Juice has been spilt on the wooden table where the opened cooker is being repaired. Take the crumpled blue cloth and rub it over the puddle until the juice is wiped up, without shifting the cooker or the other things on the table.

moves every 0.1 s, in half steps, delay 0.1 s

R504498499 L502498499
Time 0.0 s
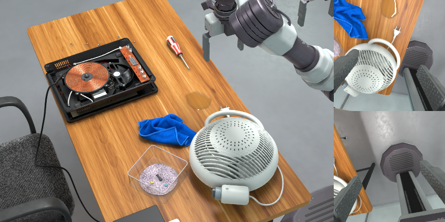C547 R610785605503600503592496540104e668709620 L532783567501600502590498543104e546705508

L493504495500502500500
L478516490500508500500e501498502
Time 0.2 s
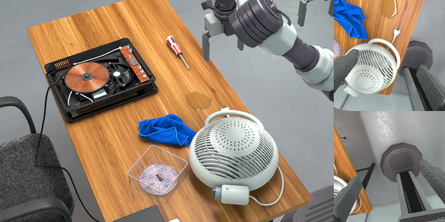C547 R610785605503600503592496540104e668709620 L532783567501600502590498543104e546705508

R502500499 L456528483500514500500e497502500
L436534476501518502500
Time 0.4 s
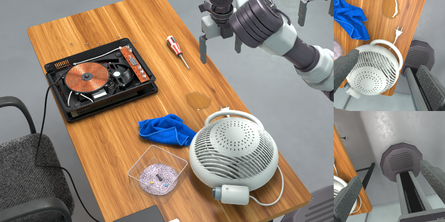C547 R610785605503600503592496540104e669709620 L529786566501600502592498540104e546705508

L422544472501522502500
L415554470500524500500
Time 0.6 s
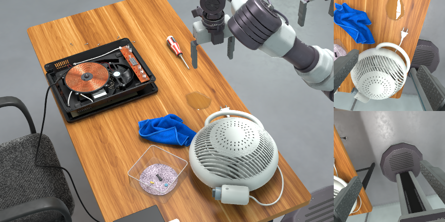C547 R610785605503600503592496540104e668709620 L520791563501600502595498532104e544708507

L414562469498526501500
L418568471500526503500
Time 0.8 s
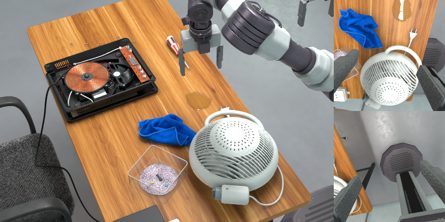C547 R610785605503600503592496540104e668709620 L510797560502600502597497523104e540712508

L427574471500526503500
L432580474501526502500
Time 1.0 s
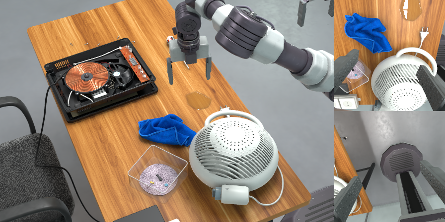C547 R610785605503600503592496540104e669709620 L502805557502600501599498514104e536716508

L440588478500526503500
L449594481500526503500
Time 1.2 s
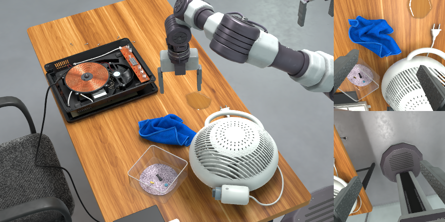C547 R610785605503600503592496540104e669709620 L497812556502600501600498507104e535718509

L460600485500526503500
L468604485501526502500
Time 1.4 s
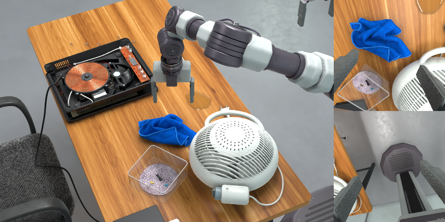C547 R610785605503600503592496540104e669709620 L492822554502600501600498497104e531724510

L478596490501522502500
L486584493501514502500
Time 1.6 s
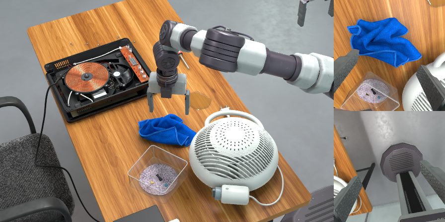C547 R610785605503600503592496540104e669709620 L488832553502600501599498488104e528730511

L493566498
L497546500501502502500
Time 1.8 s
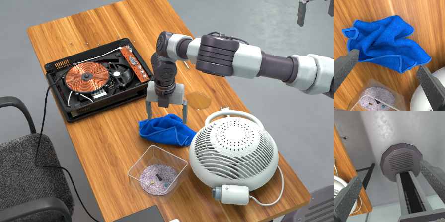C547 R610785605503600503592496540104e669709620 L487842552502600501599498484104e524737513

L502526499
hold
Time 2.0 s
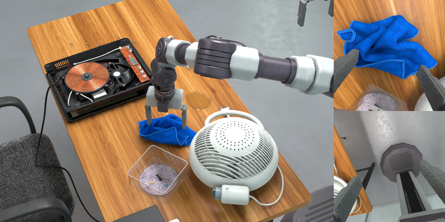C547 R610785605503600503592496540104e669709620 L487846552502600501599498484104e523739513

hold
hold
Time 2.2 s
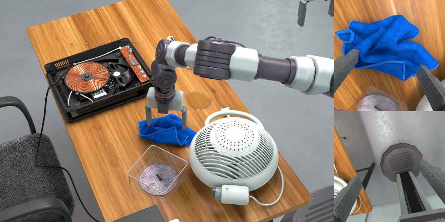C547 R610785605503600503592496540104e669709620 L487846552502600501599499484104e523739513

hold
L502498499
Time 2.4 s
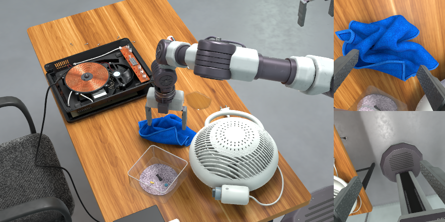C547 R610785605503600503592496540104e669709620 L487846552502600501599499484104e523739513

hold
L504500499
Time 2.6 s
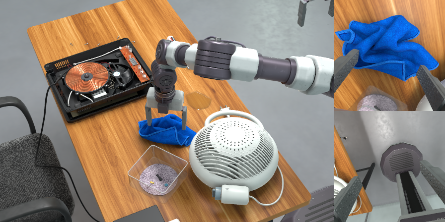C547 R610785605503600503592496540104e669709620 L486846552502600501599499484104e523739513

L506506498
L506510498
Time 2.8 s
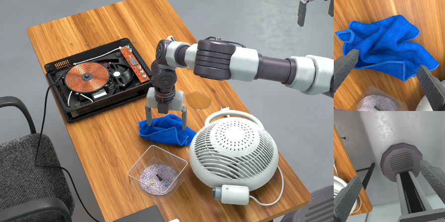C547 R610785605503600503592496540104e669709620 L487846552502600501599499484104e523739513

L504510499
L504510499
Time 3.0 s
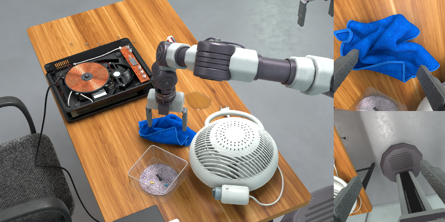C547 R610785605503600503592496540104e669709620 L487848552502600501599499484104e523740513

L504510499
L504510499
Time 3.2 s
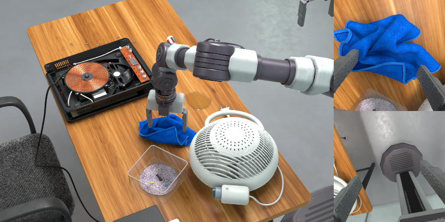C547 R610785605503600503592496540104e669709620 L487849552502600501599498484104e523741513

L503510497
L503510497
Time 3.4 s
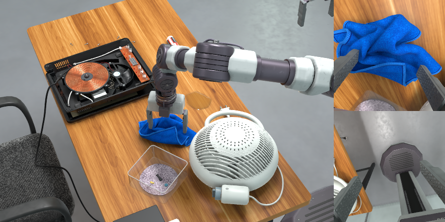C547 R610785605503600503592496540104e669709620 L487851552502600501599498484104e522742514

L503508497
L504508499
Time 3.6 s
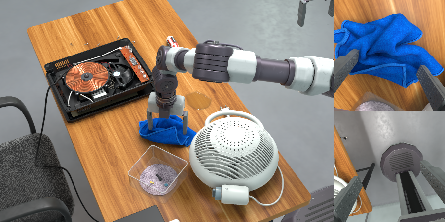C547 R610785605503600503592496540104e669709620 L487852552502600501599499484104e522742514

L504510499
L504510499
